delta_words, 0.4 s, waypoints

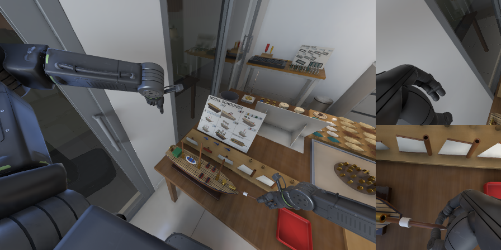R 312 642 172, -75 66 -7, 60 72 35, 0, tips 15 30 91, 16 47 91, 6 36 56, -8 35 50, -18 34 46. L -114 314 427, 4 100 8, 37 5 -93, 26, tips 12 -21 104, 19 -59 106, 6 -59 105, -8 -34 55, -18 -33 50. Base. Camera 1516, 0 69 72, 100 0 0

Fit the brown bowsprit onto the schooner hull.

R left 3 down 1 away 2 tipaway 0t500502499i500498499m500500500r500500500l500500500 L right 0 tipaway 0t500500500r500500499l500500500
